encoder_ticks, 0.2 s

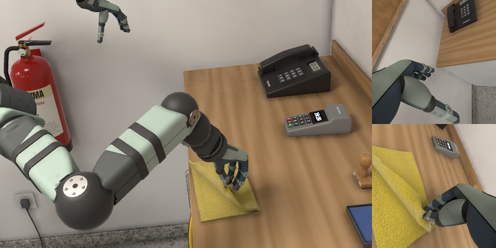R joints 140 107 56 109 74 17 -79, 388 -505 62, -4 1 -100, 98 -18 -4, 0, tips 12 32 105, 18 43 106, 4 44 106, -11 38 102. L joints 146 5 54 93 55 -17 -3, 534 24 268, 0 0 -100, -100 0 0, 81, tips 13 10 103, 18 -89 104, 3 -89 105, -11 -90 102. Torso joints 726. Camera -231 -1049 686, 59 63 -49, 68 -72 -10
3644,3266,2681,3289,2886,2238,1144,0,12,32,105,18,43,106,4,44,106,-11,38,102,3704,2109,2668,3109,2679,1858,2015,81,13,10,103,18,-89,104,3,-89,105,-11,-90,102,726

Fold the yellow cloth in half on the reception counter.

3602,3265,2700,3328,2895,2295,1268,0,19,76,74,14,16,90,4,29,97,-10,39,102,3703,2109,2668,3111,2678,1861,2017,81,13,10,103,18,-89,104,3,-89,105,-11,-90,102,728
